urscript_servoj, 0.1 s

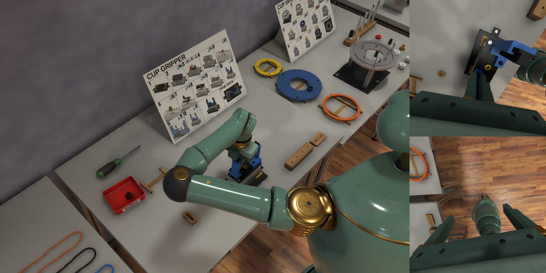R joints 143 84 -113 131 -119 129 -128, 330 -359 233, 0 0 -100, -77 -64 0, 110. L joints 108 67 -102 125 -121 103 -26, 399 291 122, 0 0 -100, -78 -63 0, 8. Torso joints 304. Base. Camera -325 598 1184, 62 -17 -76, -26 -97 0
servoj([2.4965, 1.4645, -1.9710, 2.2871, -2.0740, 2.2598, -2.2420]) # right
rq_move(0) # right
servoj([1.8836, 1.1737, -1.7717, 2.1856, -2.1114, 1.7990, -0.4469]) # left
rq_move(237) # left
set_torso([0.304])
set_base([0.000, 0.000, 0.0000])

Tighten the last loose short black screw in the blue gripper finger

servoj([1.9022, 1.1715, -1.7911, 2.1830, -2.1010, 1.7904, -0.7243]) # left
rq_move(255) # left
set_base([0.000, 0.000, 0.0002])
